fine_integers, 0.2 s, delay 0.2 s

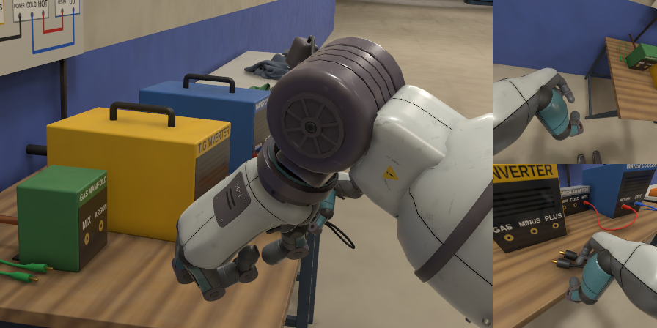R 419 -512 824, 49 30 -82, 53 -85 1, 19, tips 24 30 133, 25 86 136, 8 54 93. L 542 320 1088, -28 -61 -74, -91 -7 40, 13, tips 24 -35 133, 26 -82 135, 9 -55 93. Base. Camera 567 975 1382, -2 -96 -27, -100 1 5
41922,-51191,82381,-27430,-7978,-8688,1921,2443,3045,13328,2520,8589,13571,844,5423,9331,54158,31968,108842,18833,-15215,2226,1306,2440,-3468,13347,2594,-8166,13539,880,-5460,9296,0,0,0

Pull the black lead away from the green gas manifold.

41042,-50383,83299,-27389,-7977,-8685,1897,2424,3076,13256,2522,8502,13531,843,5345,9298,54153,31944,108856,18834,-15218,2225,1344,2449,-3466,13348,2553,-8246,13551,881,-5462,9308,-7,5,0
